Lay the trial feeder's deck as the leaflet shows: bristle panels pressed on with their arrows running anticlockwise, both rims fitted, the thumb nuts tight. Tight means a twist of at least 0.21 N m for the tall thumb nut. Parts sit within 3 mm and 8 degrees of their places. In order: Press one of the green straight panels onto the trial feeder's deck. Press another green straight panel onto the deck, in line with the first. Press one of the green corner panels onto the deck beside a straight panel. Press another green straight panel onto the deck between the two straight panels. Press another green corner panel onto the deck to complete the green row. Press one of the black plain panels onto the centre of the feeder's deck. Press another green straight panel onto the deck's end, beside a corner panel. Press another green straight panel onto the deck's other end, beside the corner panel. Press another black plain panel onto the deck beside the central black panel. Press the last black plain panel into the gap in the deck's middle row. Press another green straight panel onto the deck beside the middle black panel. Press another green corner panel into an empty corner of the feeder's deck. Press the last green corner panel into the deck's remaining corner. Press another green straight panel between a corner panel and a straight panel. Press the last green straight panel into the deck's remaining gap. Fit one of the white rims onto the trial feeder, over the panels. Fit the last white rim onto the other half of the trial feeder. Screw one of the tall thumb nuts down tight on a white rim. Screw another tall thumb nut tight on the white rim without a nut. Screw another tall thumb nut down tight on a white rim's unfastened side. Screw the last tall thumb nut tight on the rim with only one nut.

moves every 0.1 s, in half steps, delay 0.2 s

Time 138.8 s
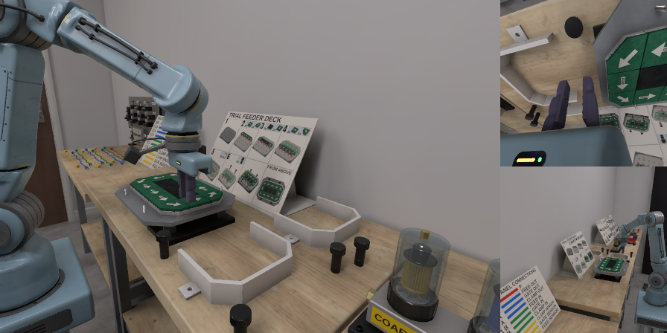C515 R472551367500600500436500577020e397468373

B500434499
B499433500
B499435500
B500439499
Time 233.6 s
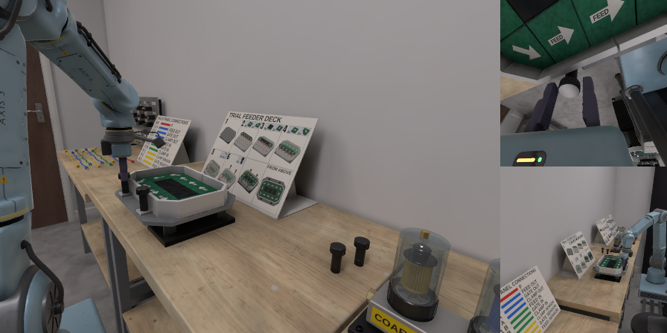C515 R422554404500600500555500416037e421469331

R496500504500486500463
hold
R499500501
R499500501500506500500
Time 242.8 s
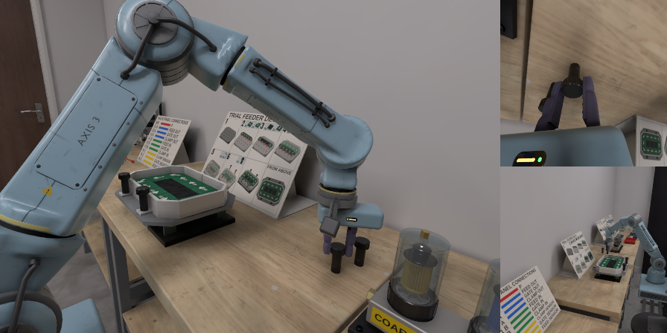C515 R541571353500600500401500517027e469483347

R500496500
R500478500
R496458504500496500500
R477446525500474500500
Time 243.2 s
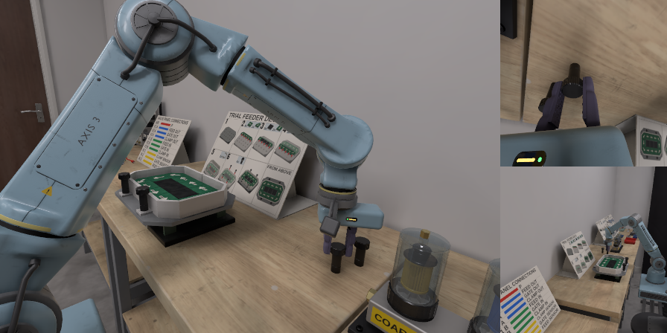C515 R541571353500600500401500517026e468483347

R455444549501452501500
R438452566501436501500
R432464574500428500500e452478488
R430472577500426500500e456484492
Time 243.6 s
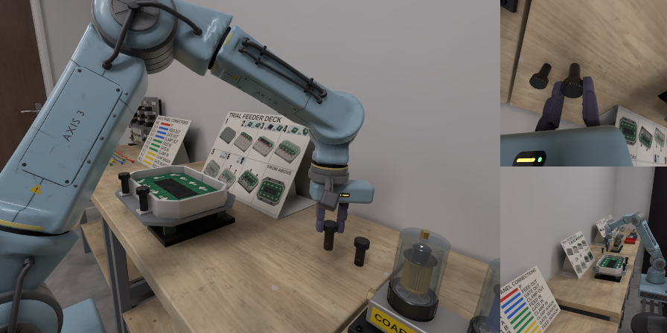C515 R536560359500600500400500498026e462479343

R428474578500424500500e462486492
R428474578501424501500
R430478577501426501500
R430480577500426500500
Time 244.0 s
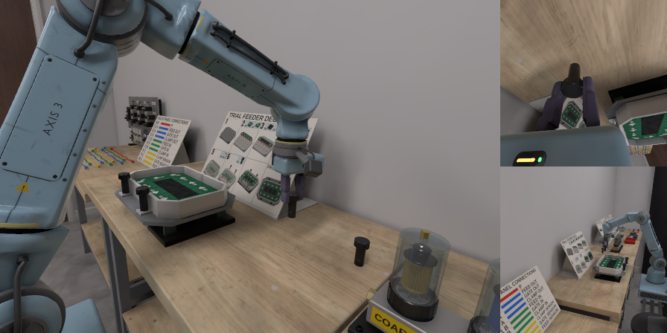C515 R521553375500600500417500444026e452475340

R428480578500424500500
R428484578501424501500
R428488578501424501500
R427496577500426500500
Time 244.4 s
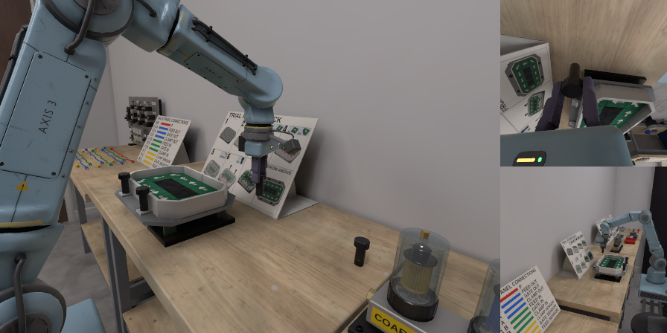C515 R505548392500600500461500408026e447473340

R432502574500428500500
R450512554500446503500
R470520532500468503500e494508523
R487516515501486501500
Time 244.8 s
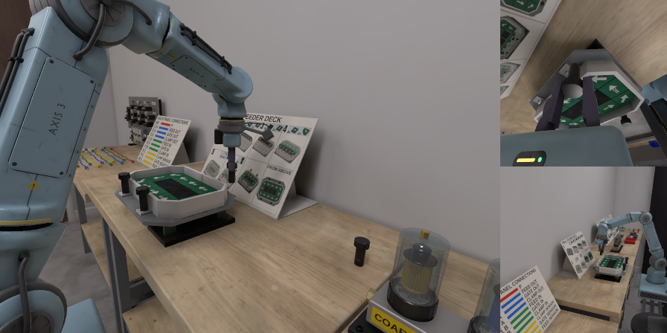C515 R489547409500600500518500402026e445474344

R494506506
hold
R500500500500500500500
hold
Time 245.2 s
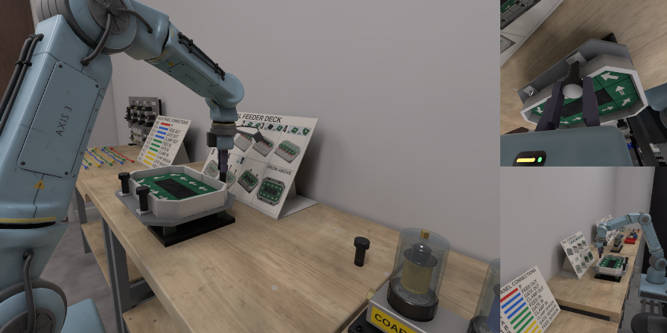C515 R485550414499600500532500405026e444476347

R497502497
R493506496500500497500
R493508496
R499510499500500500500
R500512500
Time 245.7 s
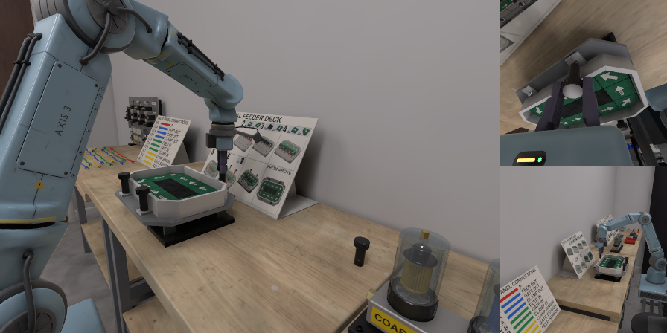C515 R484550413500600500532500405026e444475347

R500514500
R500512500
R501508501
R500504503500506500500
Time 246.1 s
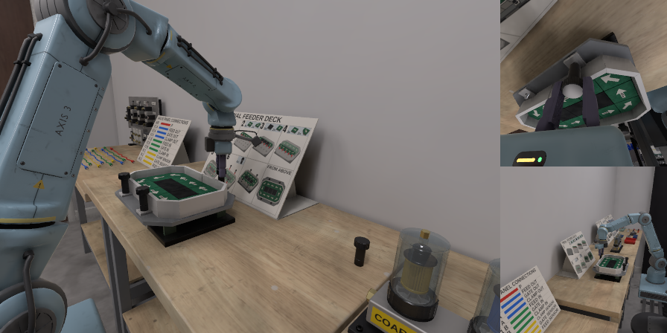C515 R484553413500600500532500405026e444475347

R500504500500516500500
R497504500500540500500
R494504500499564499500
R493504501499584499500
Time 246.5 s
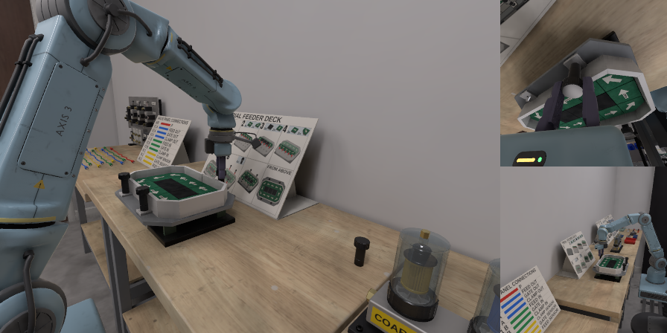C515 R483554413500600500527500404026e444476348

R491504503499598499500
R491504506499602499500
R493504507499604499500e476504515
R494504508499606499500e474506519
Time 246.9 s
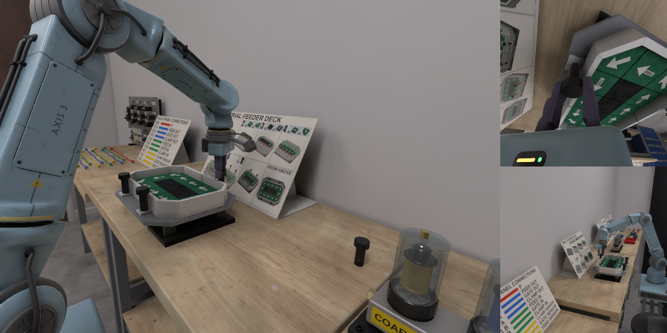C515 R482554414500600500468500405026e441476349

R496504510497608500500
R497504511497610500500
R498504510497610500500
R501504510497610500500
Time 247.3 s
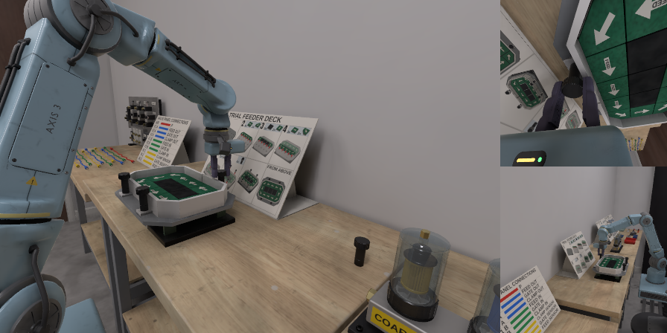C515 R480554415499600501410500455026e436476352

R504502510497612500500e474516534
R506502509497616500500
R508502509497614500500
R510502507499616501500
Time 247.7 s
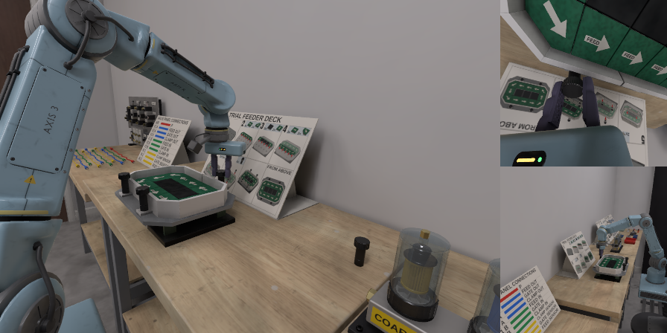C515 R480554418500600501407500537026e432479357

R510502504499614501500e474524536
R511502503497616500500e470528541
R511502500497614500500e473528538
R511502497499616501500e471530539
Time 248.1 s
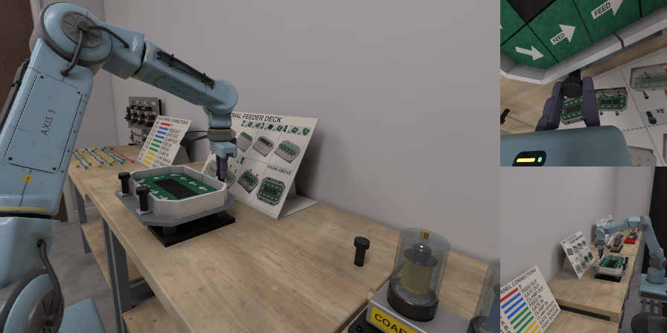C515 R482554420500600501477499597026e425484365

R510502496499614501500e470534541
R509502494500612500500e468536539
R507502493499612499500e470540541
R506500492497612500500e470544541
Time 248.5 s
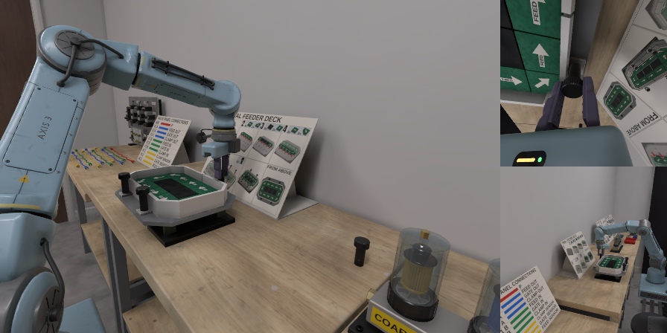C515 R485554419500600501561499580026e418491374

R504500490500612500500e471548542
R502500490500614500500
R499500490500612500500
R496500490500614500500
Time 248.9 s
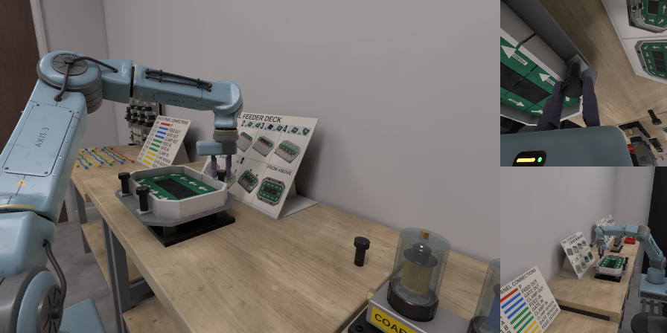C515 R486554417500600500599500517026e413498380

R494500491500614500500
R492500494499614499500
R490500496499614499500
R490500498499606499500
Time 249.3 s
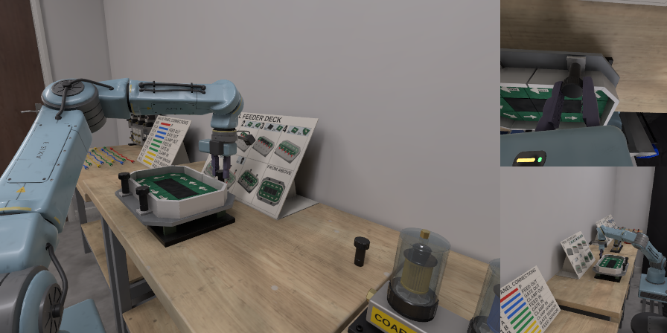C515 R485554414500600500577500436026e408510389

R493500501500588497500
R496500501500566497500
R499498501499532499500
hold
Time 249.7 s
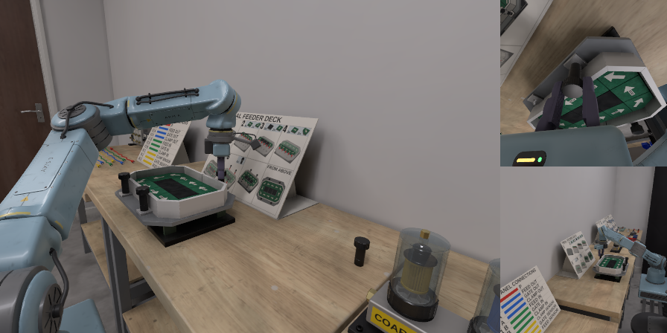C515 R483554413499600500510500401026e406523396

hold
R503494500500500500511
R503490497
R501490496499496499500
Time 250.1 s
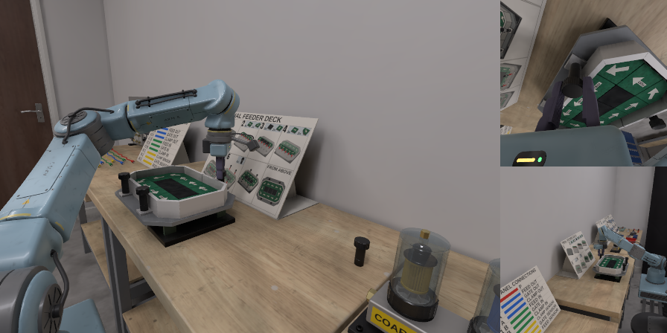C515 R482554413500600500496500400026e405525397

R503496494499488499500
R504500496500464500500
R510500499500438500500
R511500503500414500500
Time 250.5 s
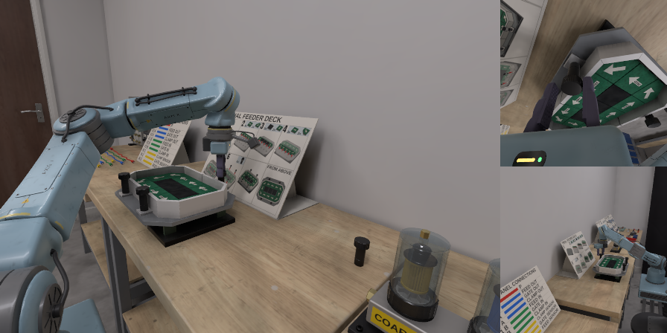C515 R483553412500600500500500400037e406523396

R514500506500398500500e512446472
R513498510500390500500e516444468
R513500513500390500500
R508500514500390500500
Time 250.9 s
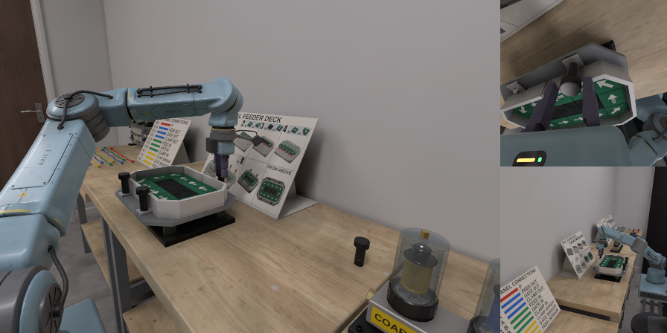C515 R485553413500600500557500418037e407514391

R504498516501392501500
R501500516501392501500
R500500514500392500500
R493500515500392500500
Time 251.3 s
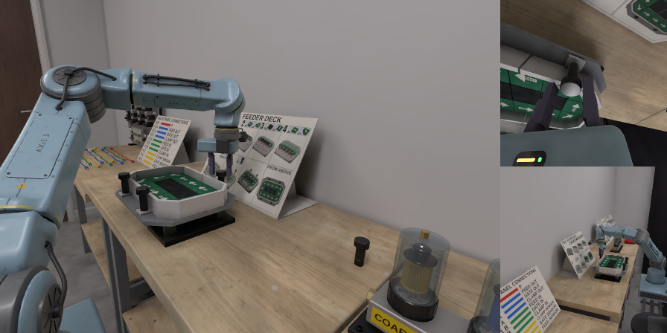C515 R487553416500600500599500489037e413501382

R491498514500392500500e526466466
R490500513500390500500e524468468
R487500510500390500500e526468466
R486500505501390501500e526470464
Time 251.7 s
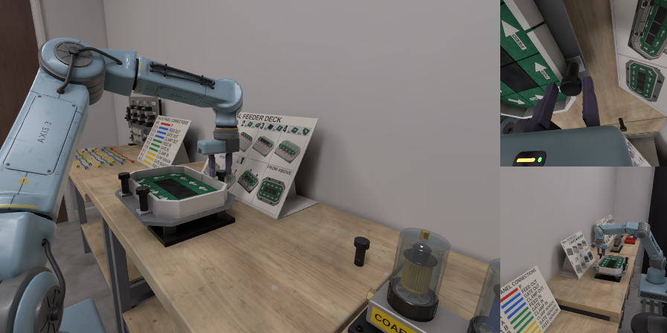C515 R486553419500600500576500565037e419491374

R483500503501392501500e525474465
R483500500500394500500
R483500497500390500500
R485500493500390500500
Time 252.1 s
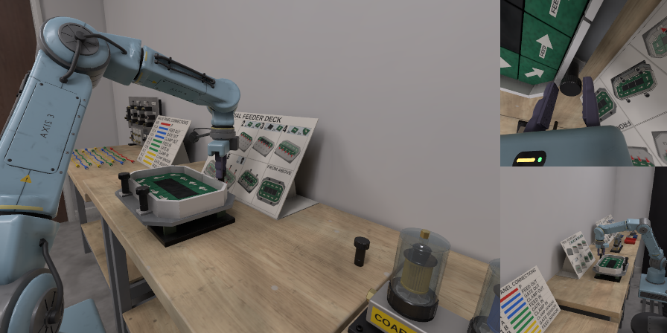C515 R483553421500600501502499600037e424485366

R487500490500392500500
R490500487500394500500e517484472
R492500486500390500500e516486473
R493500484500390500500e519486473
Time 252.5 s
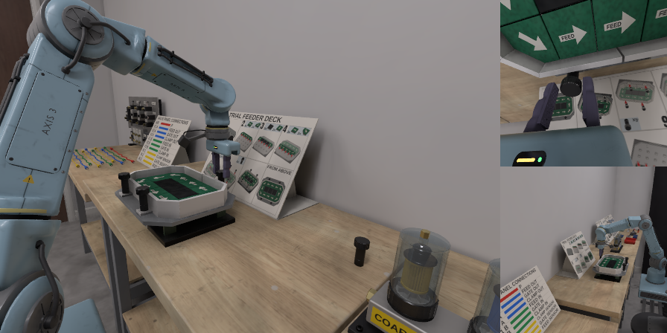C515 R480553419500600500427500569037e430480359

R497498483501392501500e522486473
R502498484501394501500e522488476
R504500485500394500500e520492480
R509500486500396500500e519494482
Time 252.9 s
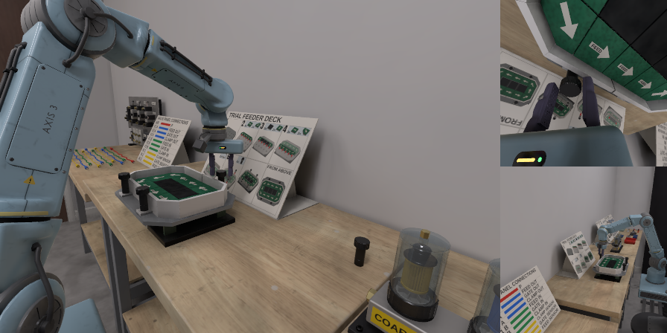C515 R478553416500600500400500492037e434477353

R510500487501398501500e519496485
R513500490501398501500
R513500493500398500500
R513500496500408500500
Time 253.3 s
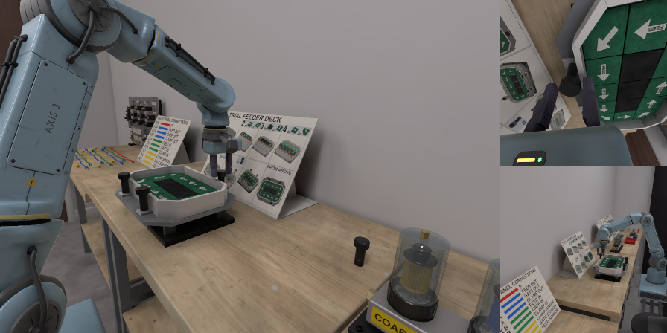C515 R480553413500600500436500423037e438475349

R513500499501420501500
R510500502501444501500
R504500504500472500463
R500500506500490500500
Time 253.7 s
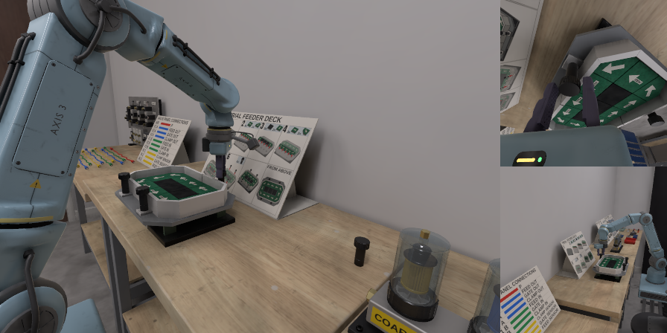C515 R483553412500600500506500400037e443475347

R501500504
R501500501500502500500
R500500500500508500500
R499500499500526500500
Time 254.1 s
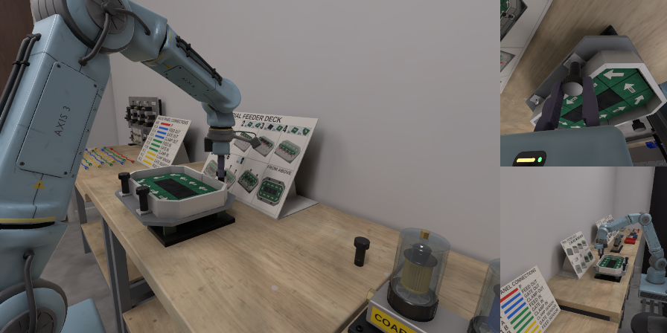C515 R483553413500600500514500401027e444475347

R496500499499552499500
R492500500499574499500
R490500501499592499500e479500510
R491500503499600499500e474502514
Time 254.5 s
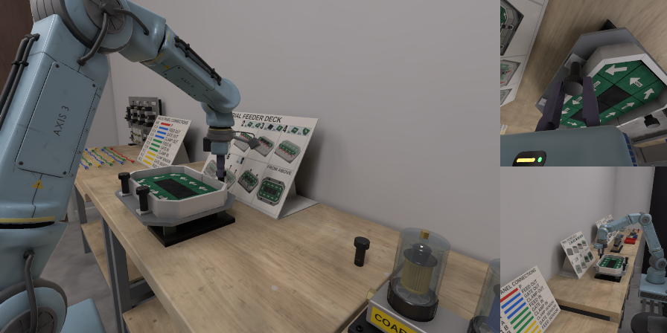C515 R483553413500600500494500400026e443475348

R491500506499604499500
R493500507497604500500
R496500507497606500500
R497500508497606500500
